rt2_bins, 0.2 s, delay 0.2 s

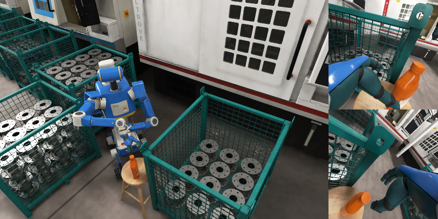R 631 -59 795, 0 0 -100, 100 -6 0, 63, tips 15 8 124, 24 86 125, 6 85 125. L 532 -12 643, 75 -34 -57, -42 -91 0, 96, tips 15 10 124, 21 -103 125, 4 -104 125. Base. Camera 1862 -199 2148, -73 27 -63, 39 92 -6

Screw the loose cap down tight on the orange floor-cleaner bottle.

1 128 128 128 128 128 128 87 128 128 128 128 128 128 128 128 128 128 128 128 128 128 128 0 128 128 128 128 128 128 128 128 128 128 128 128
